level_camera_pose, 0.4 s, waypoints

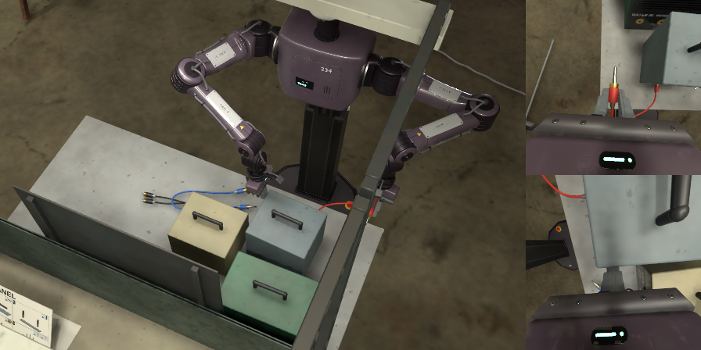R 12 1862 1088, 16 99 -7, -46 1 -89, 0. L 363 1764 972, -15 94 -31, -89 0 45, 17. Base. Camera 2046, 0 85 53, 100 0 0
R503965522516599493454501411000 L591941493485594469411500545017 B500500500

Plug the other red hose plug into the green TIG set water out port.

R507965520519598491455500411000 L591941493484594469411500545000
